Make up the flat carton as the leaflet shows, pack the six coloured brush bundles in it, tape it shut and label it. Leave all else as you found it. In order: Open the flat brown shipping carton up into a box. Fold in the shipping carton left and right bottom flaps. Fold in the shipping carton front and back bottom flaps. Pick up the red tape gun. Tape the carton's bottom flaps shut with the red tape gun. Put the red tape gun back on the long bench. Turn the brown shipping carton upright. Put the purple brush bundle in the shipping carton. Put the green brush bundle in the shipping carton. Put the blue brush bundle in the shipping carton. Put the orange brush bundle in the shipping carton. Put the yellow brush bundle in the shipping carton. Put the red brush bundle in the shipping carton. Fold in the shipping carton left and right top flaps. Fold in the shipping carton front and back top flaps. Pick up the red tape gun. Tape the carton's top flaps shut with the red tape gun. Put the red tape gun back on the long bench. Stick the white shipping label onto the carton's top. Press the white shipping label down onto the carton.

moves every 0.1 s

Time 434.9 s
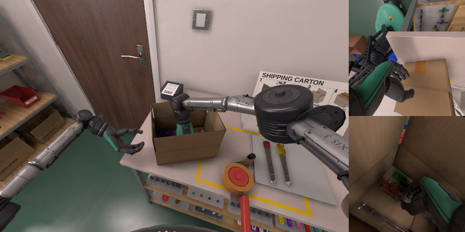C546 R519643347505596529522528406015t514531625i521562625m504561625r487559621l473559609e557551303 L466624338599503516493416554036t515479624i521428625m504428625r488427622l472426609e405585261 E500545

hold
R499501500t500509498i500495499m500499500r500499500
Rt499500500i500499500m500500501r499500500
Rt499499500i500501500m500501500r500501500l500501500
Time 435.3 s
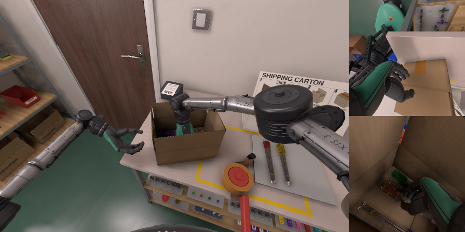C546 R519643347505596529522528406017t515530625i521562626m504561625r487560622l473559609e557551303 L466624338599503516493416554036t515479624i521428625m504428625r488427622l472426609e405585261 E500545

Rt500499500i500502500m500502500r500502500l500502500
R500501500t500499500i500503500m500504500r500503500l500503500
Rt500498500i500503500m500505501r500504500l500504500
Rt500496499i500506500m500509501r500507500l500509500
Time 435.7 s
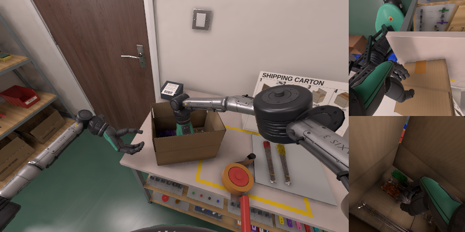C546 R519643347505596529522528406020t515527625i521564625m504561624r487562621l473562609e557551303 L466624338599503516493416554036t515479624i521428625m504428625r488427622l472426609e405585261 E500545

Rt500497499i500506500m500510502r500507500l500509500
Rt500499499i500506500m500510502r500507500
Rm500509502r500505501
Ri500503500m500509502r500504501
